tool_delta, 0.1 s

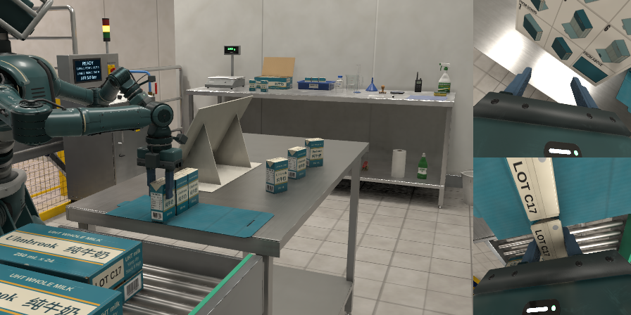R -200 392 1272, -1 100 0, 92 1 -40, 40. L -285 290 1820, 64 77 -1, -1 0 -100, 78. Base. Camera 471, 0 23 97, 100 0 0

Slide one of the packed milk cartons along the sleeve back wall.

R502500502500500500496 L500500500500500500500 B500500500
